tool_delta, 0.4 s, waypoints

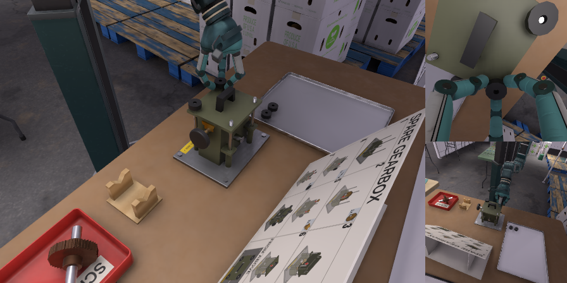R 23 409 621, 0 100 0, -80 1 60, 27, tips 0 -22 151, 18 11 151, -20 11 152. Base. Camera 571, 1 70 71, 100 -1 0

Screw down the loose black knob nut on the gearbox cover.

R500499500500500500516t500491500i509505500m493504500 B500500500
